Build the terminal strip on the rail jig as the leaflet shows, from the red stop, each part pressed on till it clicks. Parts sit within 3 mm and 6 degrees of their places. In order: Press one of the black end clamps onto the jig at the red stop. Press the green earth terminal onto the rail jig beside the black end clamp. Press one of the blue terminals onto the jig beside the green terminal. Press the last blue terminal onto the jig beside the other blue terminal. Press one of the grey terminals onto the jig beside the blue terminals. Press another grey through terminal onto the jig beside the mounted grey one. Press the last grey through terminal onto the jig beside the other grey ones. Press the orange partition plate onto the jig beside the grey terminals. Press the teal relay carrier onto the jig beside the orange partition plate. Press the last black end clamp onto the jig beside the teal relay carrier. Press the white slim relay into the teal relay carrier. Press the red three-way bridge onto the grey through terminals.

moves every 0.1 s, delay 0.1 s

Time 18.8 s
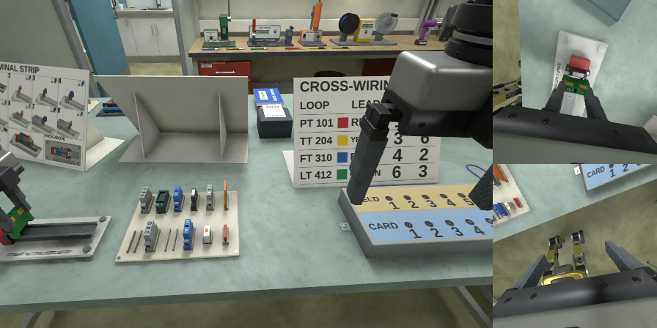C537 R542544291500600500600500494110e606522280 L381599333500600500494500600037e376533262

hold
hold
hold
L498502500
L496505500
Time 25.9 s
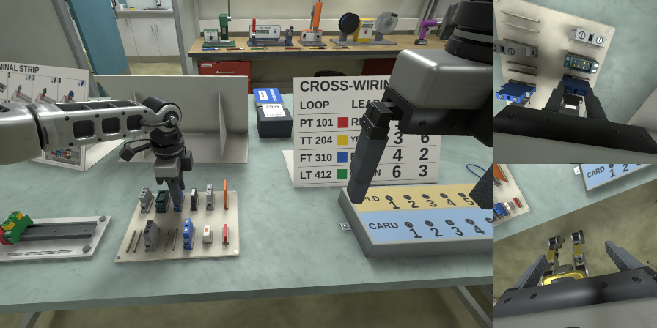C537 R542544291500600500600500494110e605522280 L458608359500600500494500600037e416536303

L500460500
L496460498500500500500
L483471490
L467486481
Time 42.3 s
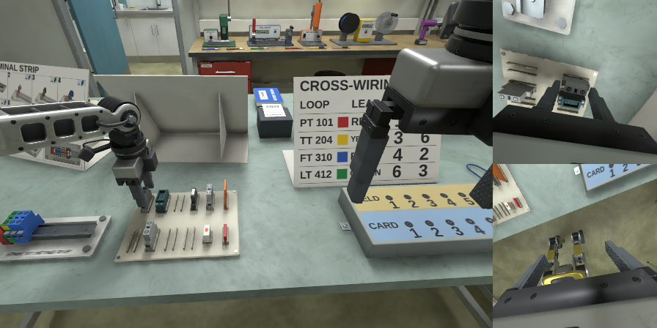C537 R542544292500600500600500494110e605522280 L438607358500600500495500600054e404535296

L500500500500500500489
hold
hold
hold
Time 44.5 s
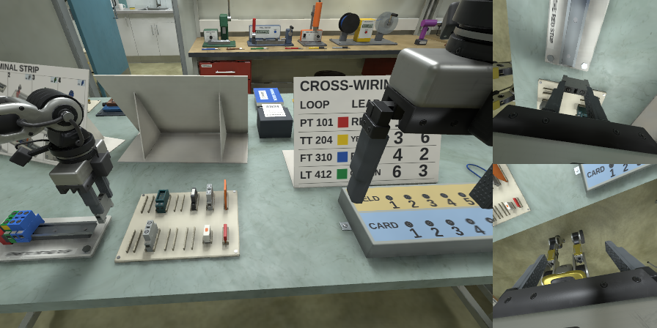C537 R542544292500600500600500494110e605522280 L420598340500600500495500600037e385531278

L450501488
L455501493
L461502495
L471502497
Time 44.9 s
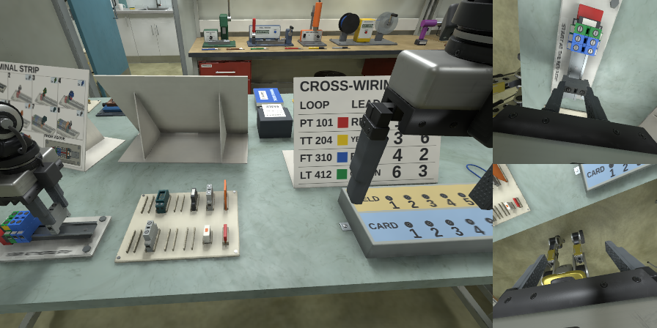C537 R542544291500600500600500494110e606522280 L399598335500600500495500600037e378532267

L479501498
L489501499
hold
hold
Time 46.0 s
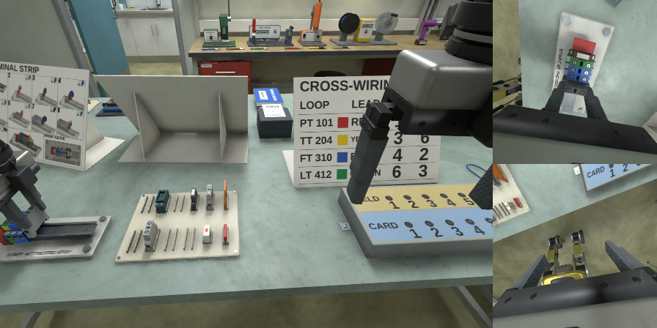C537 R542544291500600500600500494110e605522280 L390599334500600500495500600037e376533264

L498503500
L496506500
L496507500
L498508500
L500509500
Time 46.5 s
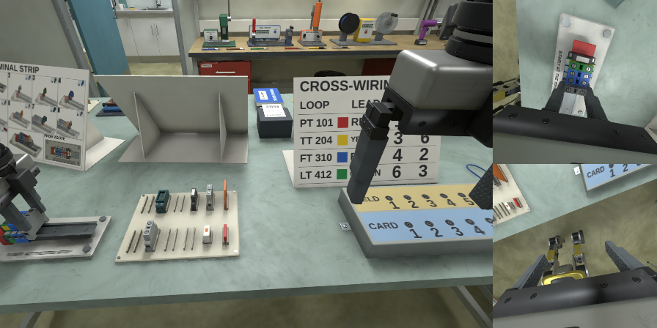C537 R542544291500600500600500494110e605522280 L388601334500600500495500600037e376533264

L500509500
L500507500
L500506500
L500503500
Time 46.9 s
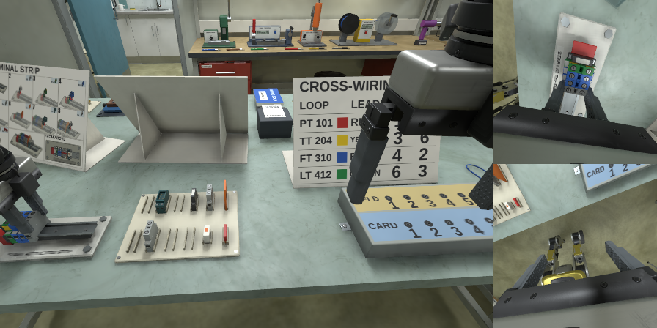C537 R542544292500600500600500494110e605522281 L388603334500600500495500600037e376534265

L500499500
L500498500
hold
hold
L500498500500500500514
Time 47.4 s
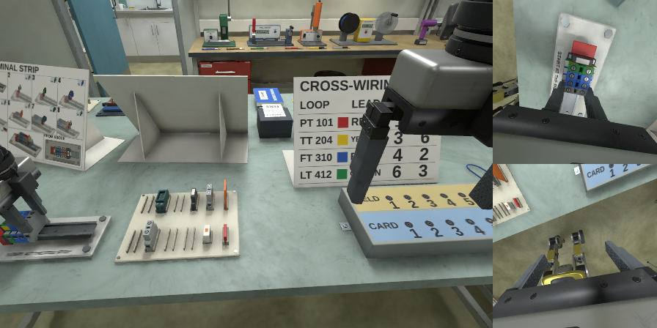C537 R542544291500600500600500494110e606522280 L388603334500600500495500600037e376533264

L500498500500500500513
hold
hold
L502493500
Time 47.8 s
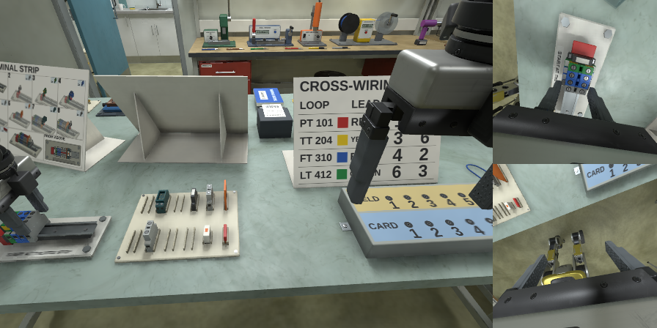C537 R542544292500600500600500494110e605522280 L388602334500600500495500600050e376533264

L505479499
L517476499
L536486498
L550497498500500500505
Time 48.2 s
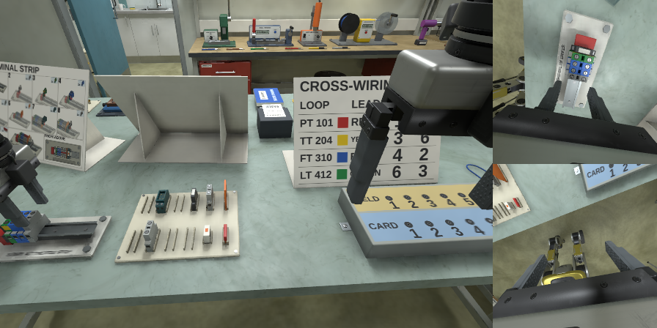C537 R542544292500600500600500494110e605522281 L394595334500600500495500600050e376532264

L555502498e508496516
L557504498e512494522
L557504497
L556504497
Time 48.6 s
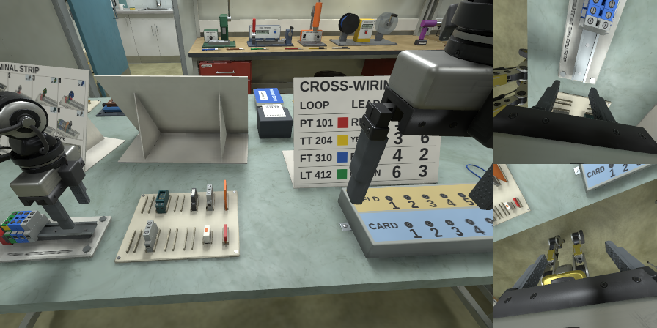C537 R542544291500600500600500494110e605522280 L417596332499600500495500600055e380530270

L556504498
L553504498
L549504498500500500503
L538506498
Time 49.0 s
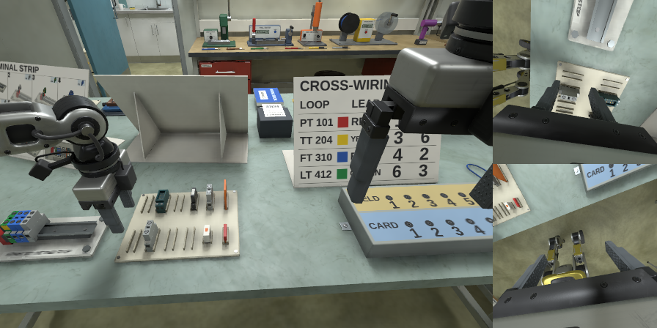C537 R542544291500600500600500494110e605522280 L438597331499600500495500600055e388530282

L524510499500500499496
L512509500
L504505500
hold
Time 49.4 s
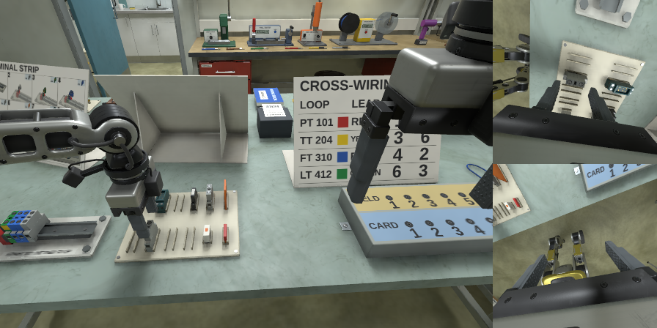C537 R542544291500600500600500494110e605522280 L450600331500600500495500600054e394531288

hold
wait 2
L500508500
L500516500e502503502
L500517500
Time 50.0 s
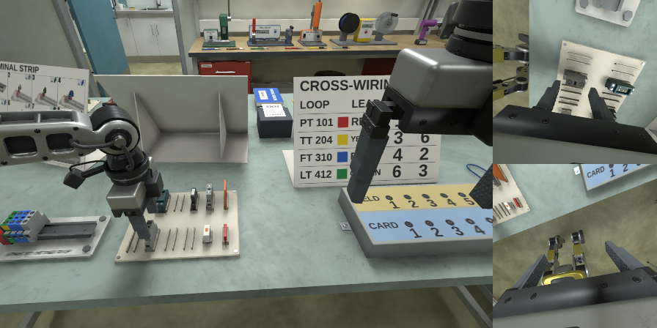C537 R542544291500600500600500494110e605522280 L450601331500600500495500600054e394532288

L500513500
L500507499
L500502500
hold
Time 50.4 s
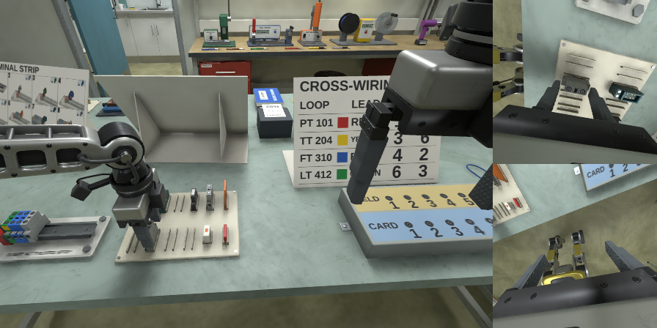C537 R542544291500600500600500494110e605522280 L450608331500600500495500600054e395533289

L500500500500500500489
hold
hold
hold
L500500500500500500460
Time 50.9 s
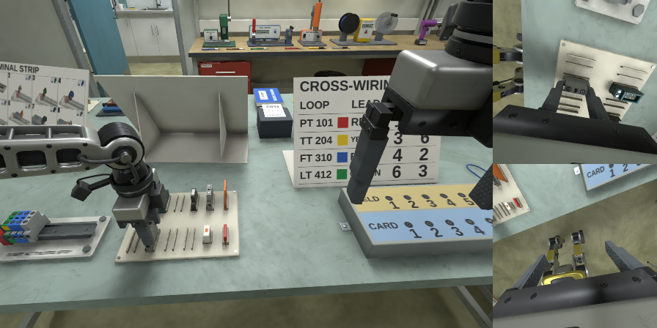C537 R542544292500600500600500494110e605522280 L450608331500600500495500600043e395533289

L500500500500500500460
L500500500500500500490
L500500500500500500490
L500500500500500500490
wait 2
L499485500
L496471500
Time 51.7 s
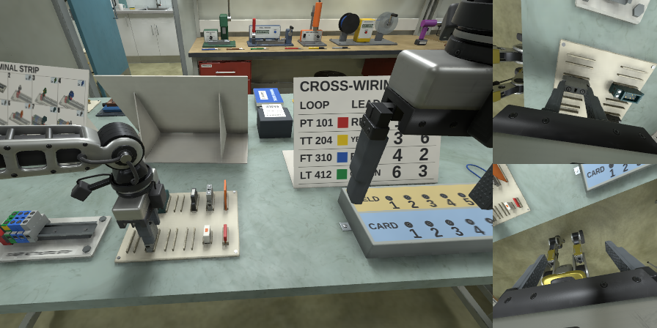C537 R542544292500600500600500494110e605522280 L450608331500600500495500600037e395533289

L481472501
L463483503
L451493504
L446499504
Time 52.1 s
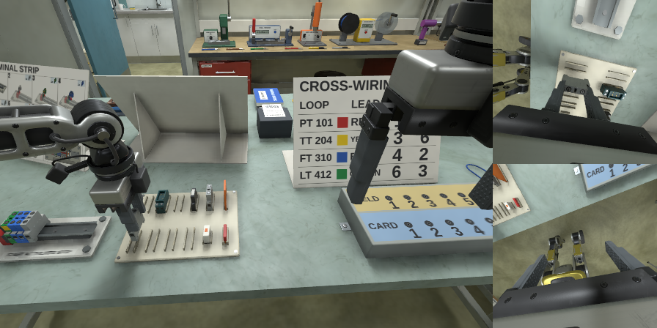C537 R542544292500600500600500494110e605522280 L444598331500600500495500600037e389530284

L445501504
L445502504e485500477
L446502503
L449502503
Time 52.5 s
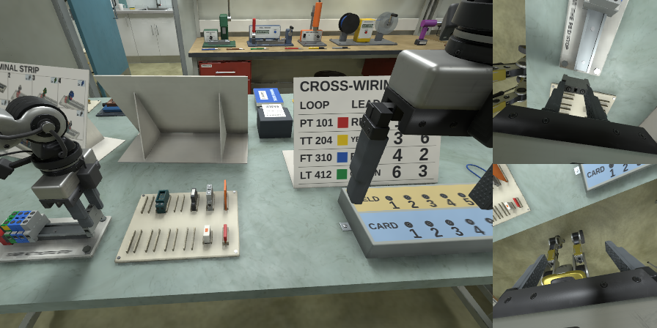C537 R542544291500600500600500494110e606522280 L418598333500600500495500600037e381531273

L456502502
L463502501
L471502500
L479502499
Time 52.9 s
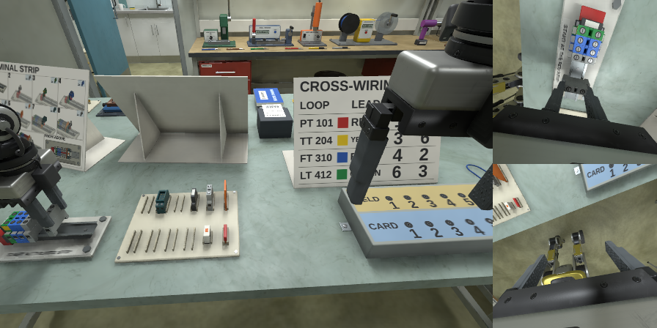C537 R542544291500600500600500494110e606522280 L401599334500600500495500600037e377532266

L489501500
hold
L500500500
hold
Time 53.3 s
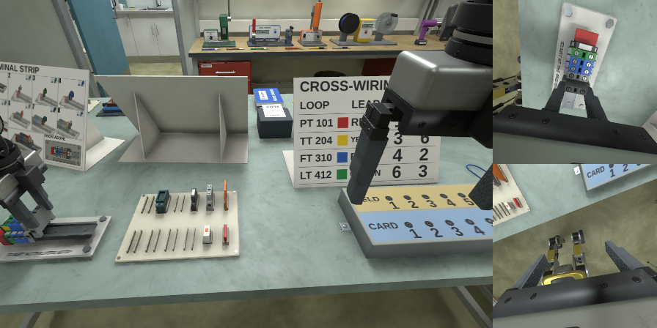C537 R542544291500600500600500494110e605522280 L393599334500600500495500600037e377533265

hold
L498503500
L496506500
L496508500
L498508500
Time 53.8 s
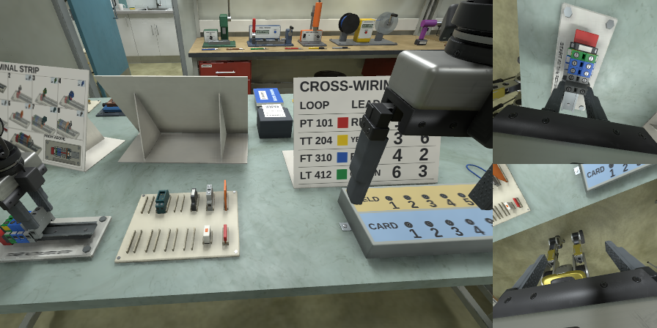C537 R542544292500600500600500494110e605522280 L392600334500600500495500600037e377533265

L500509500
L500509500
L500507500
hold
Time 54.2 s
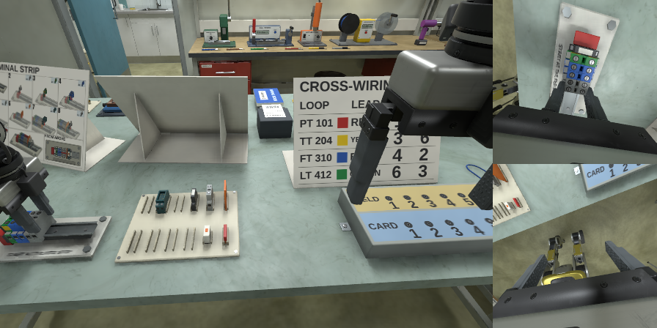C537 R542544292500600500600500494110e605522281 L392603334500600500495500600037e377534265

L500503500
L500499500
L500498500
hold
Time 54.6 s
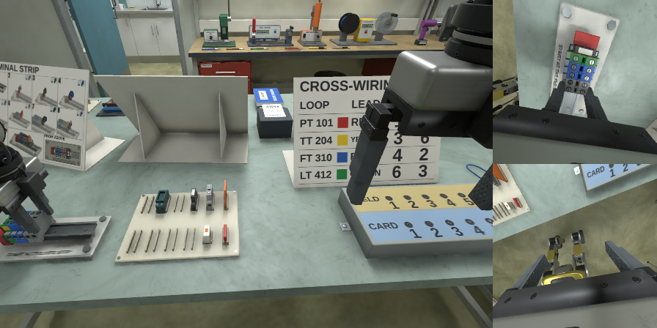C537 R542544291500600500600500494110e606522280 L392603334500600500495500600037e377534265

hold
L500498500500500500514
L500498500500500500513
hold
hold
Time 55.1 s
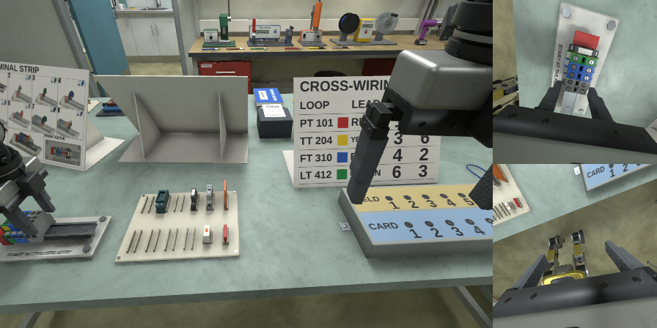C537 R542544292500600500600500494110e606522280 L392603334500600500495500600050e377534265

L502493500
L504481500
L515478503
L532487506500500500504e506493511
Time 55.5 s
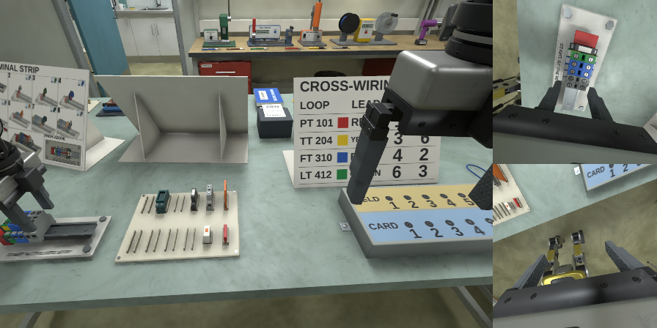C537 R542544291500600500600500494110e606522280 L392599334500600500495500600050e377533264

L546497508500500500503e510492519
L550503509e513495523
L551505510
L551505511
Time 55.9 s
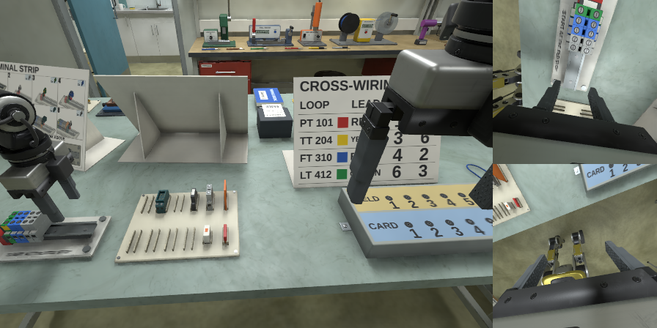C537 R542544292500600500600500494110e605522280 L410596337500600501495499600053e381530272

L551503512
L551502514
L550502517
L549502518
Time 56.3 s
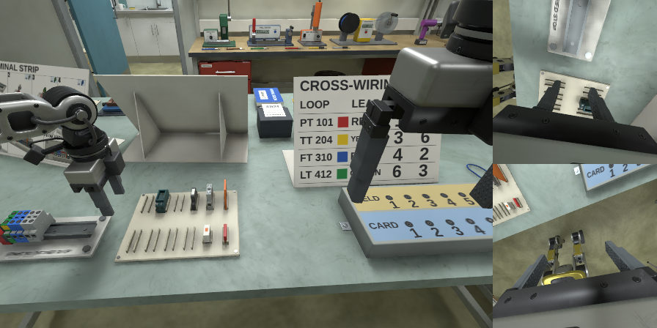C537 R542544292500600500600500494110e605522280 L432597342500600500495500600053e390530285

L549500518
L549500518
L549501519
L549500519
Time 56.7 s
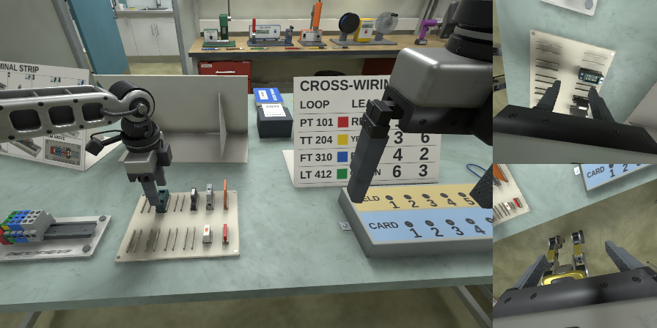C537 R542544292500600500600500494110e605522280 L453597350500600500495500600053e406530297

L546501517e544500519
L541502515
L531504513
L520508508
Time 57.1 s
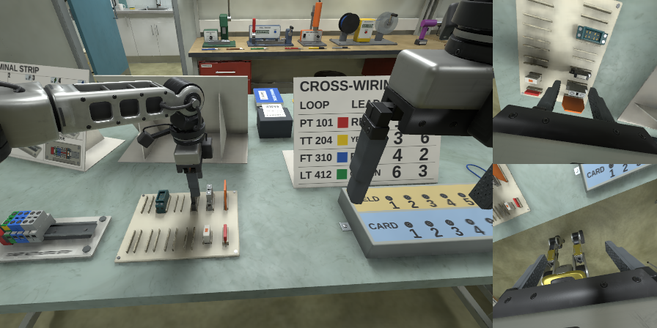C537 R542544292500600500600500494110e605522280 L473598357500600500495500600053e425532305

L509508504
L503505501
hold
hold
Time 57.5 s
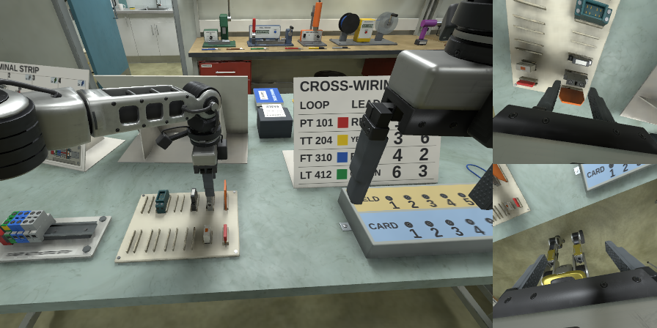C537 R542544291500600500600500494110e605522280 L479601360500600500495500600053e431534307

hold
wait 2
L499499501
hold
hold
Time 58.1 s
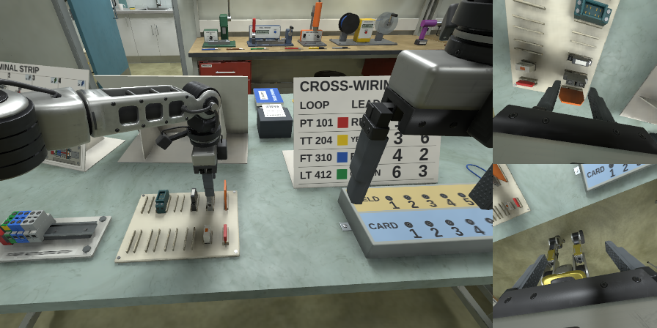C537 R542544292500600500600500494110e605522280 L479601360500600500495500600053e431534307

hold
L500508500
L500516500
L500518499
L500513500
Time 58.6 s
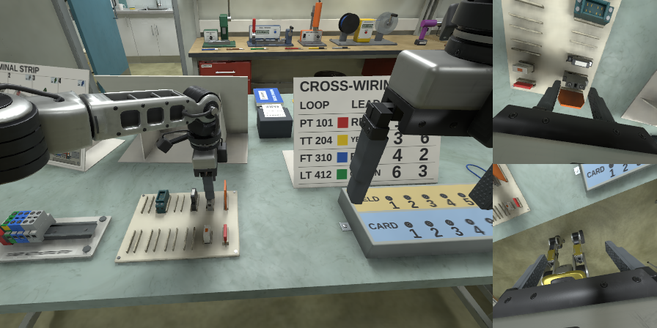C537 R542544292500600500600500494110e605522280 L479604360500600500495500600053e431535307

L500507500
hold
hold
L500500500500500500490
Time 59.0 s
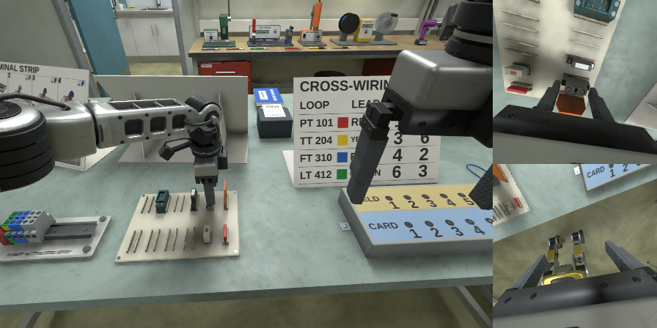C537 R542544292500600500600500494110e605522280 L479608360500600500495500600053e432537307

hold
hold
hold
L500500500500500500460
